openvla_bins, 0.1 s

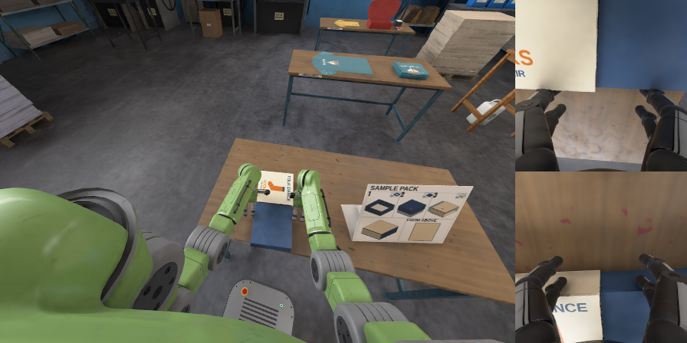R 200 186 869, 0 60 80, -16 79 -60, 111, tips 18 -64 146, 18 64 147, -18 64 147, -18 -64 147. L -34 166 885, -1 61 79, -10 79 -61, 112, tips 19 64 146, 18 -64 146, -18 -64 146, -18 64 147. Base. Camera 851, 0 -61 -79

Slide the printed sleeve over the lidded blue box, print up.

128 128 128 128 128 128 225 128 128 128 128 128 128 128 128 128 128 128 128 128 128 128 128 128 128 222 128 128 128 128 128 128 128 128 128 128 128 128 124 127 128
